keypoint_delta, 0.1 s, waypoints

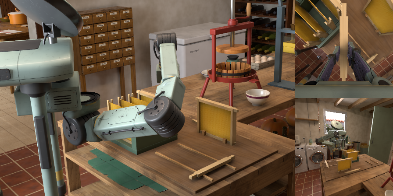R 60 528 1563, 3 97 25, 100 -1 -8, 21. Base. Camera 1583, -2 31 95, 100 5 0

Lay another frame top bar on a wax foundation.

R458473563501499491458499507 B500500500
